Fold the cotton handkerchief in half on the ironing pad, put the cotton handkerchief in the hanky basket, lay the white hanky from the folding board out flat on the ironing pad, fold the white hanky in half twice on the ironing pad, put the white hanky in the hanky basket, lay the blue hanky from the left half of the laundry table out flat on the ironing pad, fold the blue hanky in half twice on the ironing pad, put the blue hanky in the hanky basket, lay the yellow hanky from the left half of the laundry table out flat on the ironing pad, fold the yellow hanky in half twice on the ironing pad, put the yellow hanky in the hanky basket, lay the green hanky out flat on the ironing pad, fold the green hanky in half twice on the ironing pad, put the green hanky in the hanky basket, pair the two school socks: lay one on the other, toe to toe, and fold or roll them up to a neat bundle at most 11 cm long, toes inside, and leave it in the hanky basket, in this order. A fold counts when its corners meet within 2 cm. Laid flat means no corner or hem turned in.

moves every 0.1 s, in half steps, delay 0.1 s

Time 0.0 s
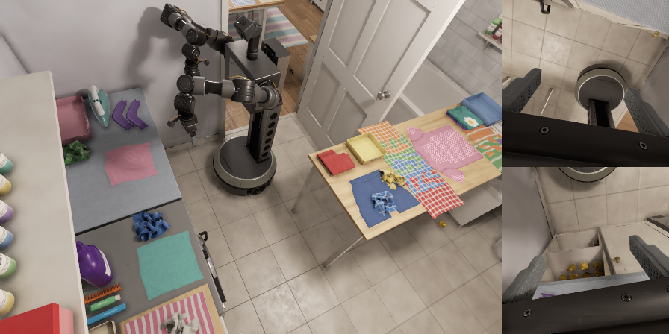C556 R446786586500600500549500413110e415715639 L453773476500600500451500587110e514705486

hold
B504500504
B515500516
B530501532
L495506491 B544502545
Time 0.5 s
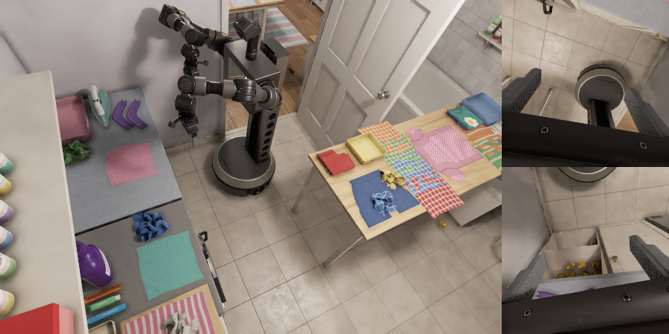C556 R444786583500600499552500415110e412715636 L454772473500600499448500585110e514705485

R493504486 B553503554
L498508490 B557503558
B558503559
B553503554
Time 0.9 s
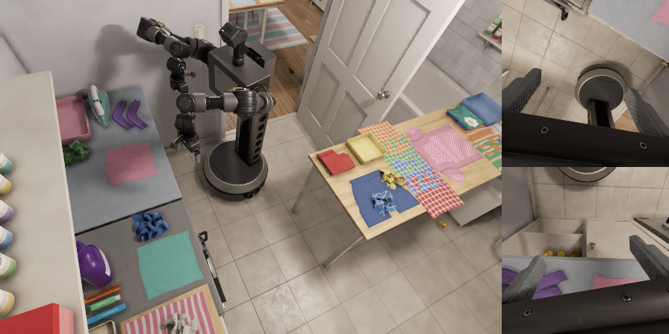C556 R430786552500600500566500425110e392715603 L459773445500600500434500576110e517705470

R504498505 B546502547
B534501534
L501496504 B520501520
L500494507 B509500505
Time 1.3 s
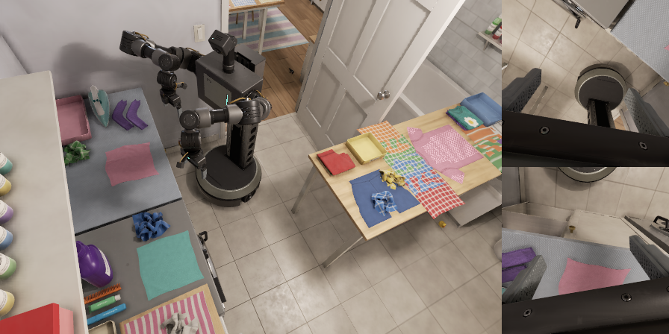C556 R423787527500600501575500434110e377715568 L466774425500600501425500566110e521705456

R503496512 B510500487
B520500470
L490502500 B532499456
B542498442
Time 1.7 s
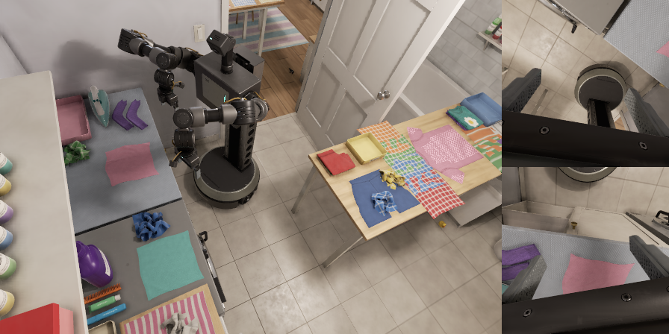C556 R418785530499600499571500430110e373714570 L455772426499600499429500570110e513705452

R488504494 L487508493 B548497434
B550497432
L500494508 B551497432
B547497436
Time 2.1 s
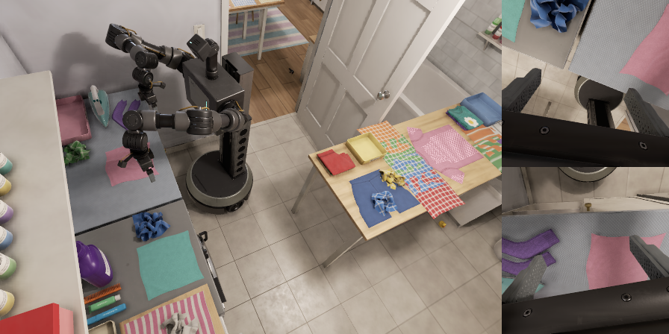C556 R392786533500600500556500417110e359715582 L407773423500600500444500583110e473705439

B541498444
L503500500 B533498457
L507498500 B522499471
R509498501 B509500487
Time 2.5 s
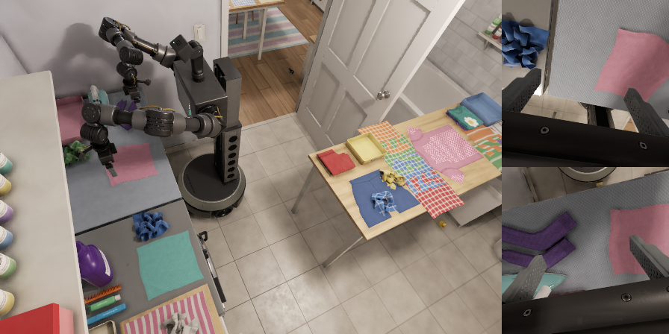C556 R373787539501600500542500409110e348715594 L371773429501600500458500591110e436705434

R512496500 L514494499
L513494498
hold
hold
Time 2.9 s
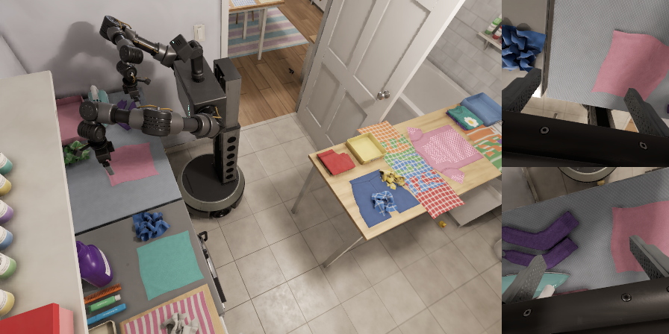C556 R374786540500600500541500409110e347714595 L371772429500600500459500591110e432705434

hold
L499500502
hold
hold
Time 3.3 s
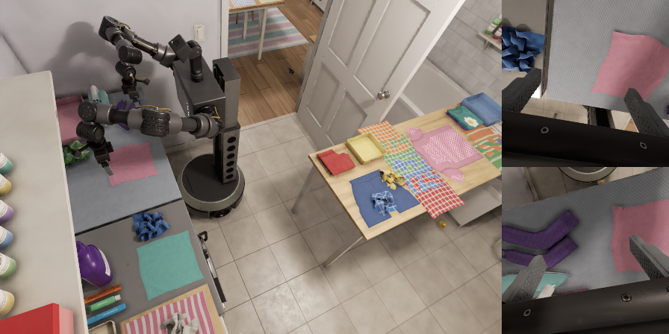C556 R373786540500600500541500409110e347715595 L370773430500600500459500591110e432705434

hold
hold
E498507
E493529
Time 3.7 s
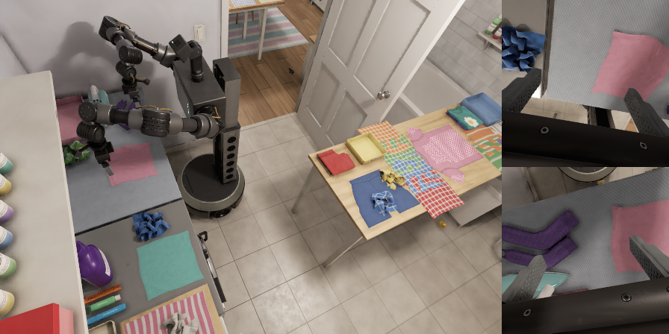C556 R373786540500600500541500409110e347715595 L370773429500600500459500591110e432705434

E486560
E480586
E478594
E481579
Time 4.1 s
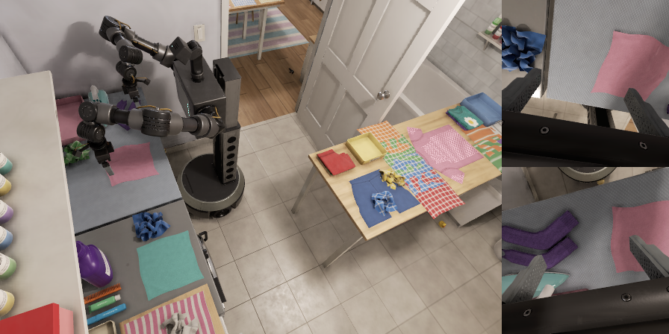C556 R373786540500600500541500409110e347715595 L370773429500600500459500591110e432705434

hold
hold
hold
hold
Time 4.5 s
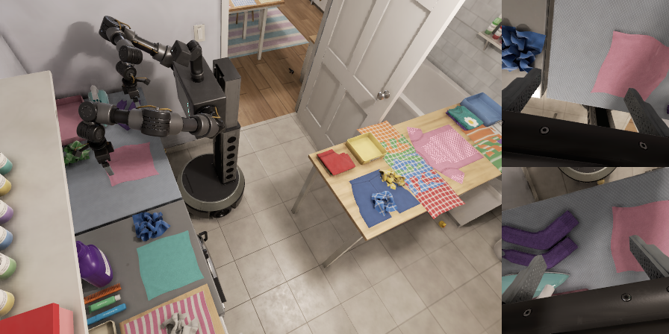C556 R373786540500600500541500409110e347715595 L370773429500600500459500591110e432705434

hold
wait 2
R493506492500508500496e504494497 L496508503500508500496e500498504
R484514482500518500490e507490494 L492520507500518500490e499494506
R475522473500528500500e510490489 L488530512500528500500e497496507
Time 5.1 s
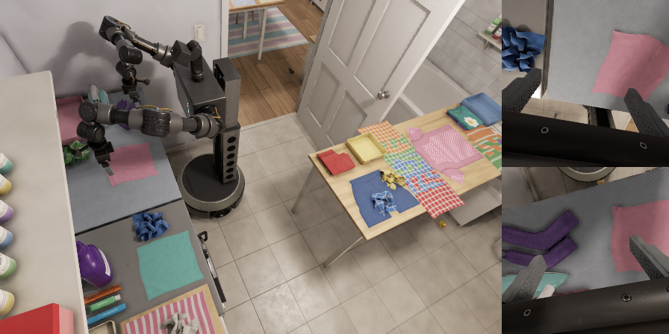C556 R373787539500600500539500408110e347714595 L370773430500600500461500592110e432705434

R471526469500536500494e508492482 L485536513500536500494e494498508
R469528468500538500500e507494479 L484538515500538500500e491504505
R469528468500536500493e508494477 L484538515500536500494e489510499
R469528468499536502500e509496476 L485540513500536500500
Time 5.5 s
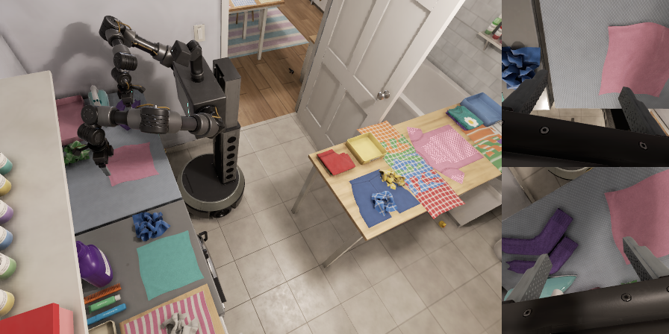C556 R367792533500600500517500401094e349712592 L367780432500600500483500599094e431704436

R468528465499536502494e508500473 L487540514500536500494
R468528465499538502500e502510472 L484540515500538500500e484522492
R468528465500538500494e496518470 L484538515502538501493e481526489
R468530465498538499500e498516471 L484540515500538500500e480526491
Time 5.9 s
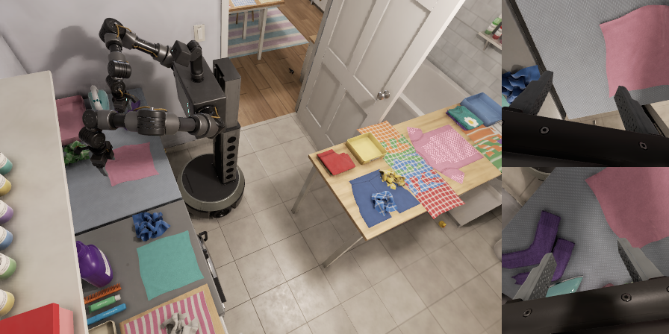C556 R360798526500600501490501400081e350713586 L364789435500600500510500600082e427708435

R468530465499538502493e504510469 L484540515500538500494e481526493
R468530465499538502500e502514468 L484540515500538500500e479530493
R470528466499536502494 L484538515500536500494e479532493
R468528465500536500500 L484540515500536500500
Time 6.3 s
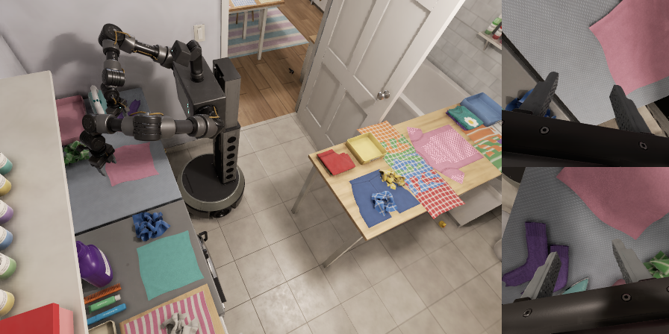C556 R354804519500600500464500407068e350716579 L361797438501600500536500593069e422714434

R468530465500538500494 L484540515499538502494
R467530467499538502500 L484540515500538500500e480526500
R469528468499536502493 L484538515500536500493e479532497
R470528466499536502500 L484540515500536500500
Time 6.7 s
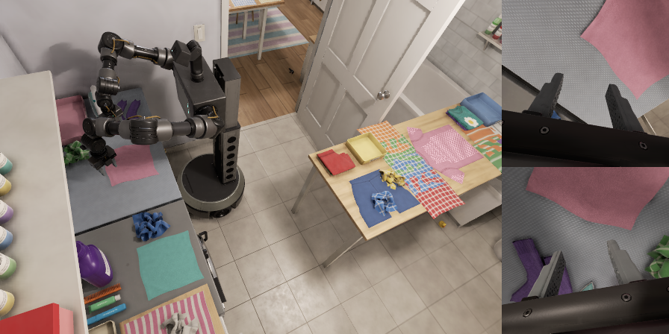C556 R347810512500600501440501420056e350722571 L357805441500600500560500580057e418719434

R468530465500536500493 L485540513500536500492
R470532466500536500500 L485542513500536500500
R468532465497538501493 L484542515500536500494e480534500
R468536465499538502500 L484548515502538501500e479540497
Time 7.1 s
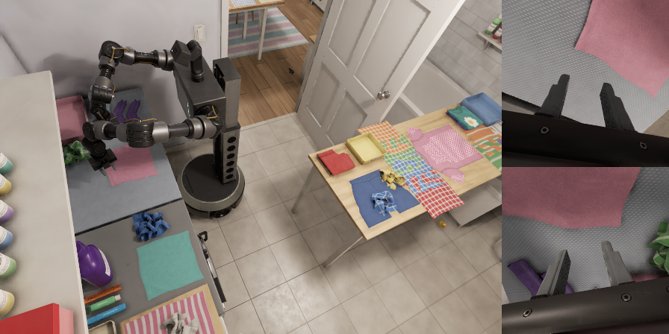C556 R340816505500600501421501438042e350730564 L354814444501600500578500562042e413724435

R467544467499536502500 L487556514502536501500e479546497
R471562471500526500500 L489570510499528502500e478554494
R474576479500516500500 L492582507499516502500
R479582488499508502500 L496582505500508500500
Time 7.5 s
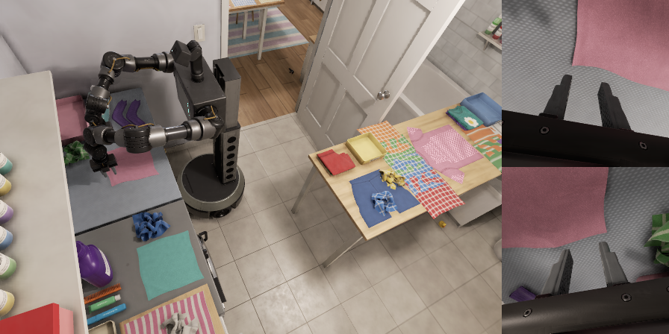C556 R334826498500600500409501459035e351739555 L352825447500600500591500541036e409734434

R485574493 L499574502
R491556496 L502556501
R495536497 L502538501
R498518499 L501518498
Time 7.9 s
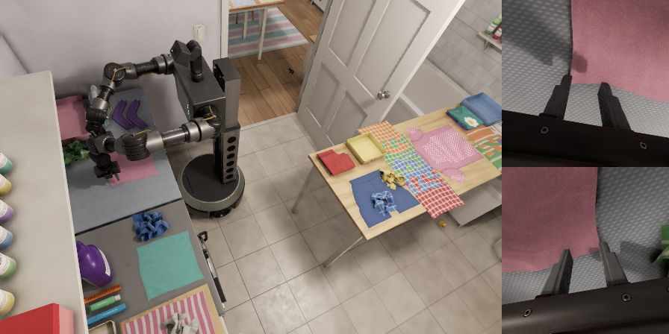C556 R330841496500600500407500462035e351750551 L351841447501600500593499538036e405745434

hold
hold
hold
R500502500 L502502501
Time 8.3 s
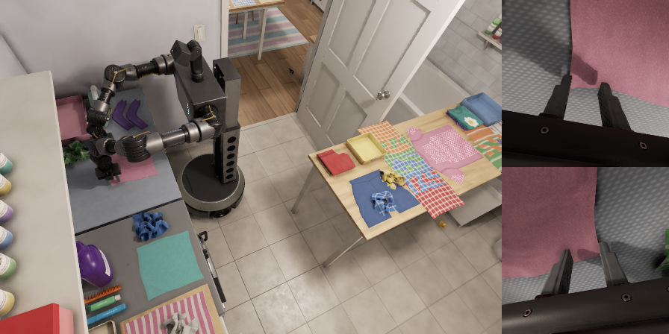C556 R330843496500600500407500462035e351752551 L351843447500600500593500538036e405746433

R502506501 L502506501
R502510501 L500510500
R502512501 L499512502
R502512501 L499512502
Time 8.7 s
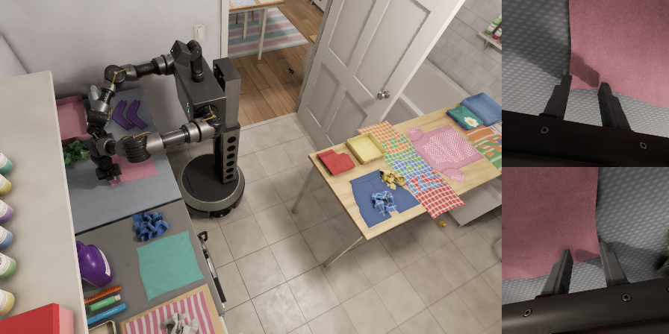C556 R330844496500600500407500462035e351753551 L351844447500600500593500538036e405747433

R502512501 L500510500
R502508501 L501508498
R502506501 L500506500
hold
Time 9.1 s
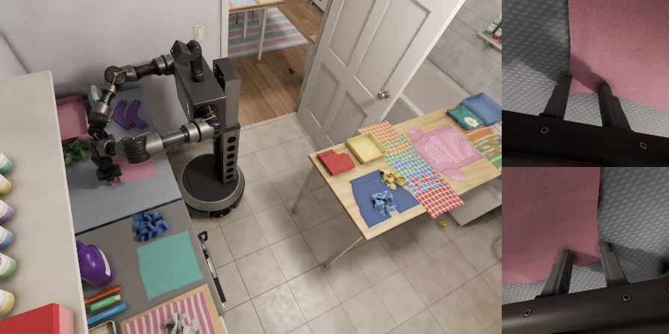C556 R330847496500600500407500462036e350754551 L351847447500600500593500538036e405749433

R500504500
hold
hold
R502504501501500498493 L504504502500500500493
R505504503501500498490 L505504503500500500490
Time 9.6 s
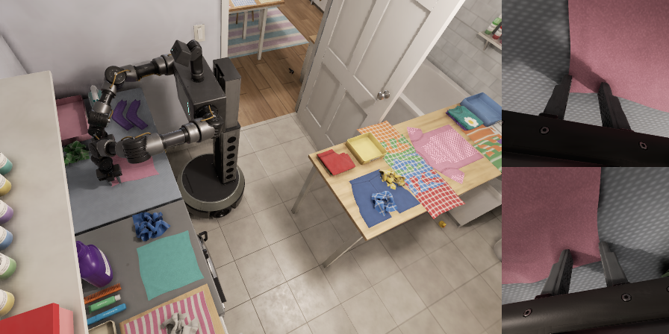C556 R330847496500600500407500462035e350754551 L351847447500600500593500538036e405749433

R507504503500500500490 L508504502500500500490
R507504503500500500490 L508504502500500500490
R507504503 L507504503
R507504503500500500496 L507504503500500500495
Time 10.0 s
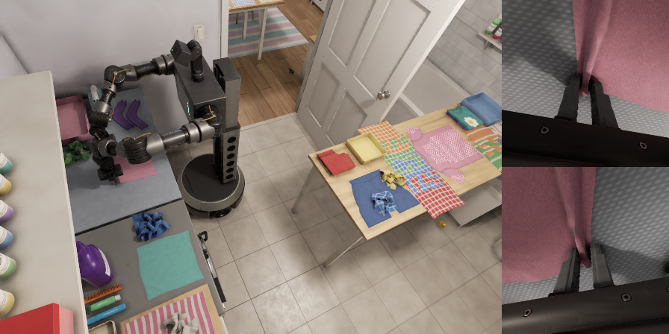C556 R332847497500600500407500462016e350754552 L352847448500600500593500538016e406749432

R507504503 L507504503
R507504503501500498496 L507504503501500498497
R509504504 L508504502
R507504503 L508504502
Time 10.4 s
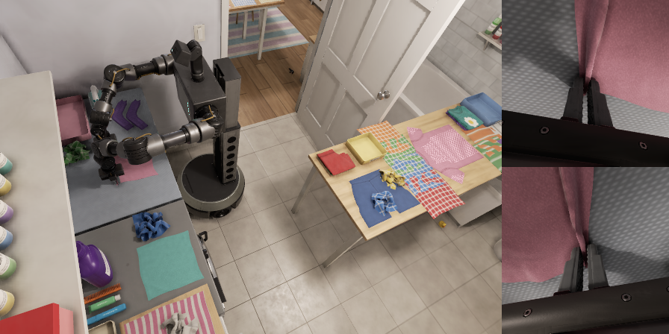C556 R333847498500600500407500462008e349754553 L354847448500600500593500538008e406748432

R505504503 L508504502
R505504503 L505504503
hold
hold
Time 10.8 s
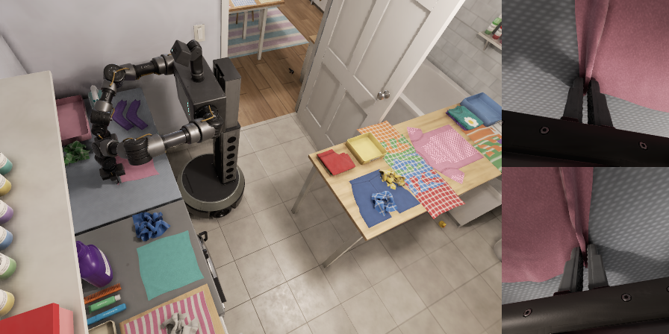C556 R334847498500600500407500462008e349753553 L355847449500600500592500538008e407748431

hold
R504494502499500502500 L504494502499500502500
R507484503498500504500 L507484503498500504500
R509476504498500504500 L512476503498500504500e515474492
R513472506498500504500 L514472504497500505500
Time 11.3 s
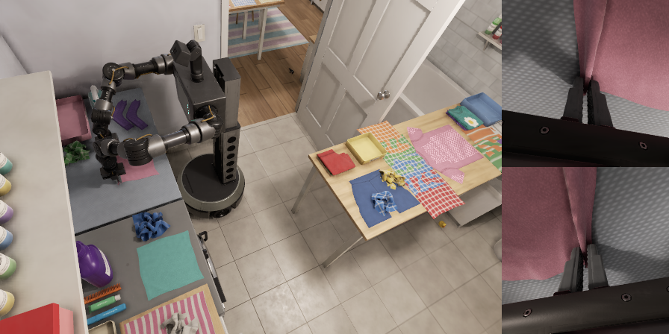C556 R335844498498600499407498462008e348751555 L356844449498600499592502538008e408746430

R516472508497500505500 L517472506497500505500
R519470507497500505500 L518470508497500505500
R524472509499500506500 L524472509497500505500
R528472511499500506500 L528472511497500505500
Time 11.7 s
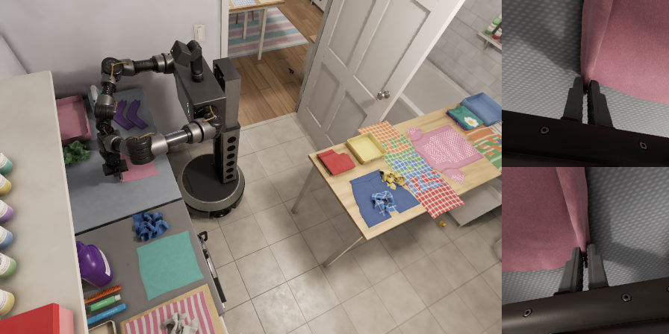C556 R339838500494600498408494462008e347746558 L360838451494600497592507538008e413741427

R532474513497500507500 L532474513497500505500
R535476514497500507500 L535474514497500507500
R538478518497500507500 L539478516497500507500
R543480518497500507500 L543480518497500507500
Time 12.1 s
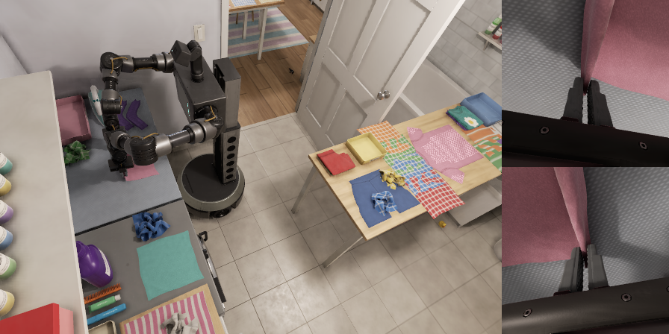C556 R345834502489599496408488463008e347742561 L366834453489599495592512538008e417737424

R544486518497500507500 L545486517497500507500
R547490518497500507500 L547490518497500507500e521484488
R546496519498500508500 L547496518498500508500e520484490
R547500518498500508500 L546500519497500507500e512492493
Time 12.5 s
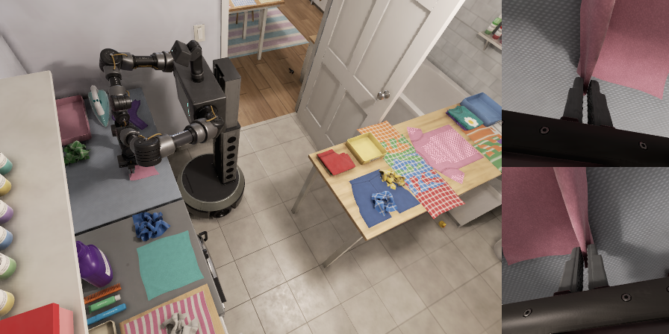C556 R356831506483598493409481463008e347738563 L376831457483598493591519538008e422733421

R545504517497500507500e515480487 L547504518497500507500e509496495
R543508516497500505500e521472483 L543508518497500505500
R541512517497500505500e521482479 L541512517497500505500
R539516516497500507500 L539516516497500505500
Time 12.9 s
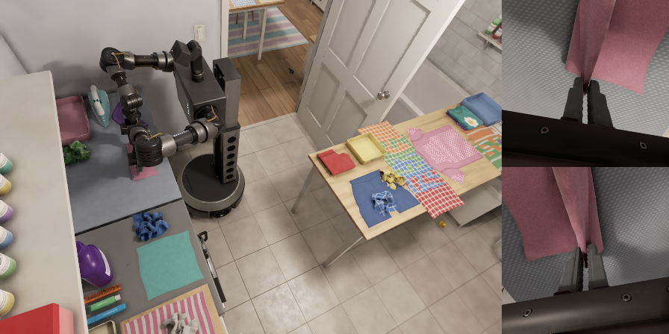C556 R365832510478597491410476463008e351734559 L386832460478597491590524537008e423733420

R533520515497500507500 L533520513497500507500
R529522514499500506500 L530522512497500507500
R524524509499500506500 L524524509497502505500
R523524508497500505500 L523526508497500505500
